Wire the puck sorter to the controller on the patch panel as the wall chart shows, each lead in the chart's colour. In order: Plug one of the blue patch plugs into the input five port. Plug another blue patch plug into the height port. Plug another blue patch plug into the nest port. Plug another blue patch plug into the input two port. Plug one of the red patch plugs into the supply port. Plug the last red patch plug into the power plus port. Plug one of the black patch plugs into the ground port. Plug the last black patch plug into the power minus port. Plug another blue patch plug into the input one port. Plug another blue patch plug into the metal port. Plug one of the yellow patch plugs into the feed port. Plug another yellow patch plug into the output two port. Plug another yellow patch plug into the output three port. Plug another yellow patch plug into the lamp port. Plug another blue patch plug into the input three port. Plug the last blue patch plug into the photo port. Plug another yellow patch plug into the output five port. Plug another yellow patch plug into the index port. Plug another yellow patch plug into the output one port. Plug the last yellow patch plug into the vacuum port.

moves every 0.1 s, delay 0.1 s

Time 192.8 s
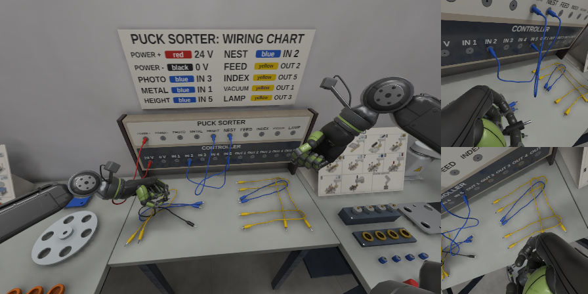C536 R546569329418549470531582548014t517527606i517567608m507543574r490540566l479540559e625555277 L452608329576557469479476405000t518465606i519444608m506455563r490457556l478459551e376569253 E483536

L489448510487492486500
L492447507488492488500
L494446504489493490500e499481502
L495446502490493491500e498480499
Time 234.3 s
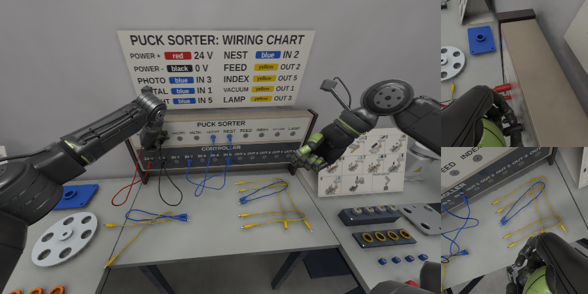C536 R546570329418549470531582548014t517527606i517567608m507543574r490540566l479540559e625555276 L441589380530578555590458511001t518465607i519444609m507455563r490457555l478458551e415554289 E483536

hold
L499498499t502487493i503514490
Lt501495498i501505497
Lt500501500i500499500
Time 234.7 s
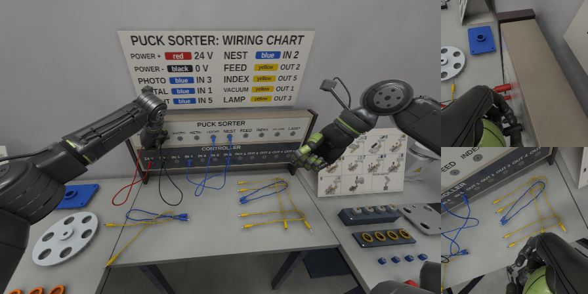C536 R546570329418549470531582548014t517527606i517567608m507543574r490540566l479540559e624555277 L441589381530578555590458511001t518465607i518444609m507455563r490457555l478458551e415554290 E483536

Lt500504500i500497500
Lt500506500i499495500
Lt500510501i499488499m500501505r500502504l501502503
Lt500505501i499491499m500502507l500501503
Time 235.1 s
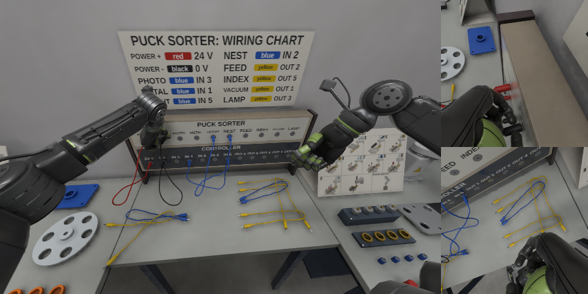C536 R546570329418549470531582548014t517527606i517567608m507543574r490540566l479540559e624555277 L441589381530578555590458511010t518471607i518438609m507456564r490457556l478458551e415554290 E483536

Lt500502500m500501509r500502507l500501504
L498499498t500500499r500501504l500501502
L497497497m500499504l502502504
L496494494t499502500i499497500r500500502l501502503
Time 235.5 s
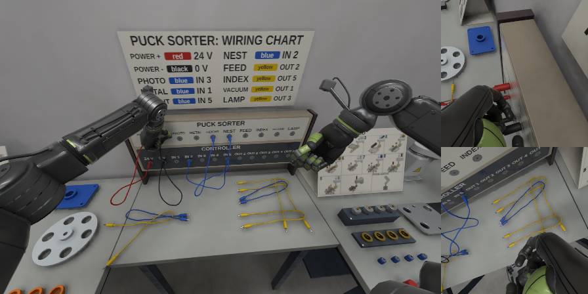C536 R546570329418549470531582548014t517527606i517567608m507543574r490540566l479540559e624555277 L441589381530578555590458511014t518474607i517433608m507457573r490460562l478460556e415554290 E483536

L495488487t499502500m500500502r500500502l501501503
L494484479500501500500t499503500i499495500r500500502
L496481469500504500500i500498500r500500502e475492487
L498481459500508501500t500501500r500500502l500499501e468493482
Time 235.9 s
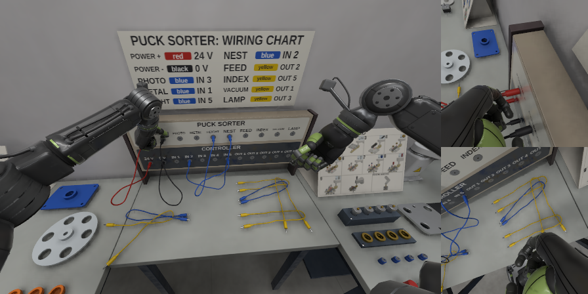C536 R546570329418549470531582548014t517527606i517567608m507543574r490540566l479540559e624555277 L439583373531578555590458509019t517476606i517429608m507457574r490460565l479462558e408551286 E483536

L501485450500516504500i500501500e463495476
L504491444500525506500t500499500
L505498441501533508500i500501500
L506500441503538508500
